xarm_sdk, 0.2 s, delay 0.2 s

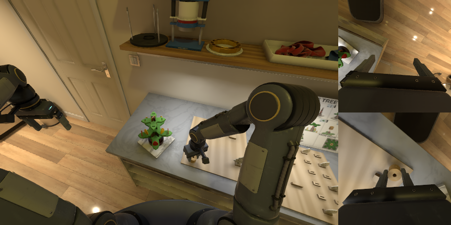R 374 -139 911, -1 -1 -100, -33 94 0, 37. L 400 464 1163, 0 0 -100, 0 100 0, 110. Base. Camera 54 -1 1586, 70 -2 -71, -3 -100 0
right.set_servo_cartesian([374.4, -139.3, 911.0, -179.8, -0.5, -160.8])
right.set_gripper_position(284)
left.set_servo_cartesian([399.9, 464.1, 1163.0, -180.0, -0.1, 180.0])
left.set_gripper_position(850)
base.move(0.0, 0.0, 0.0)

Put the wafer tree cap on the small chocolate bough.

right.set_servo_cartesian([374.1, -139.1, 923.8, -179.9, -0.5, -160.7])
right.set_gripper_position(269)
left.set_servo_cartesian([399.9, 463.9, 1163.1, -180.0, -0.1, 180.0])
base.move(0.0, 0.1, 0.0)
